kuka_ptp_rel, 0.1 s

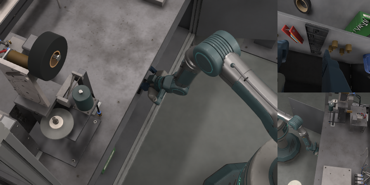R joints 26 77 90 -33 -40 11, 693 -229 542, 77 1 -64, 1 100 3, 90. Torso joints 83. Camera 329 428 1968, 22 -39 -89, -90 -43 -3

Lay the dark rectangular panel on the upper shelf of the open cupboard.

PTP_REL {A1 1.04, A2 -1.48, A3 3.76, A4 0.17, A5 -1.97, A6 -1.64}
GRIP(90.0)
